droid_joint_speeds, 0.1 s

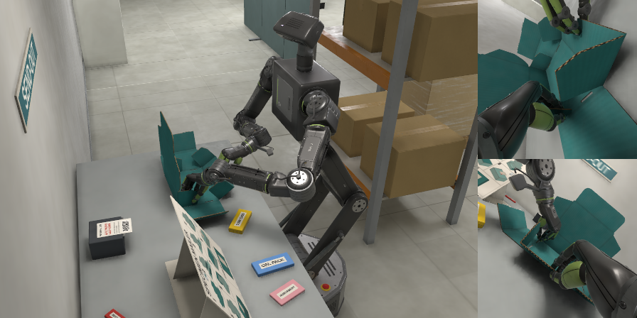R joints 24 18 -79 124 -37 -83 67, 369 46 46, 52 13 -84, 82 21 54, 1, tips 15 38 124, 21 55 126, 4 53 125, -13 49 122, -27 50 109. L joints 52 48 -65 98 78 -43 -55, 523 144 32, 45 -1 -90, -8 100 -5, 0, tips 16 -36 124, 21 -49 125, 4 -51 124, -13 -51 122, -31 -50 110. Torso joints 460. Base. Camera 792 1600 1119, -25 -81 -53, -95 31 -1

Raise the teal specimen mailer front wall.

[0.29, -0.19, 0.34, 0.07, 1.01, -0.44, -0.43, 1.00, 0.000, 0.000, 0.000, 0.000, 0.000, 0.000, 0.000, 0.000, 0.000, 0.000, 0.000, 0.000, 0.000, 0.000, 0.000, 0.01, 0.00, 0.00, 0.01, 0.00, -0.01, 0.00, 1.00, 0.000, 0.000, 0.000, 0.000, 0.000, 0.000, 0.000, 0.000, 0.000, 0.000, 0.000, 0.000, 0.000, 0.000, 0.000, -0.005, 0.000, 0.000, 0.00]
